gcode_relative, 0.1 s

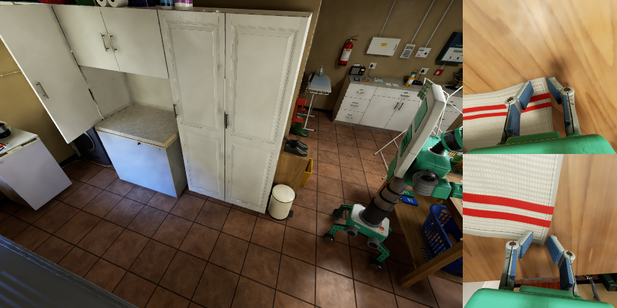R 666 -84 913, -4 1 -100, 100 -7 -4, 27. L 697 333 912, -3 0 -100, 100 -7 -3, 28. Base. Camera -474 -1670 2028, -45 63 -63, 80 60 2

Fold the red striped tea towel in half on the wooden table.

T2 G91 G1 X0.0 Y0.0 Z0.0 A0.0 B0.0 C0.0 S27.8
